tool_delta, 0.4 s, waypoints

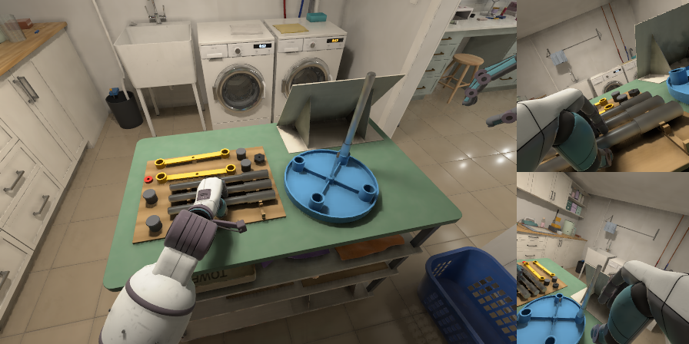R 490 266 452, -37 92 15, -49 -33 81, 41, tips 21 27 153, 30 88 155, 6 89 154. L -109 582 439, 12 90 41, 18 39 -90, 27, tips 21 -35 153, 30 -82 155, 6 -82 155. Base. Head 6 46. Camera 618, 0 72 70, 100 0 0

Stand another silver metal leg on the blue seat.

R500500500500500500500t500500500i500500500m500500500 L500500500500500500490t501495501i500505500m500505500 B500501500
